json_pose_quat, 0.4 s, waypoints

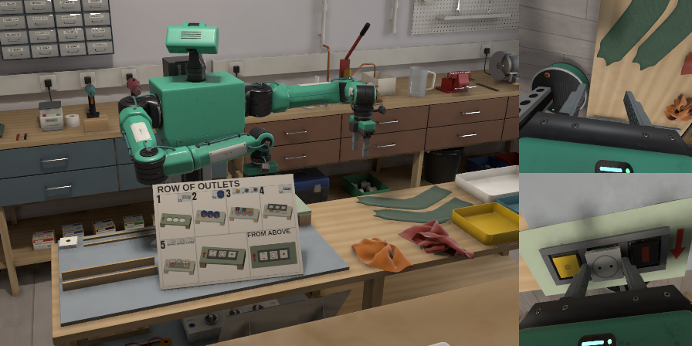R 470 84 116, 0 0 -100, -7 -100 0, 54. L 436 502 212, 1 -1 -100, 100 -8 1, 64. Base. Camera 2071 -631 942, -84 37 -39, 41 91 0
{"right": {"position": [0.470, 0.084, 0.116], "rotation": [0.002, 0.999, -0.037, 0.001], "gripper": 0.054}, "left": {"position": [0.436, 0.502, 0.212], "rotation": [0.006, 0.735, 0.678, -0.001], "gripper": 0.064}, "base": [0.000, 0.000, 0.000]}

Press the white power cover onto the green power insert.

{"right": {"position": [0.470, 0.083, 0.110], "rotation": [0.000, 0.999, -0.037, -0.001], "gripper": 0.043}, "left": {"position": [0.436, 0.501, 0.212], "rotation": [0.005, 0.735, 0.678, -0.001]}}
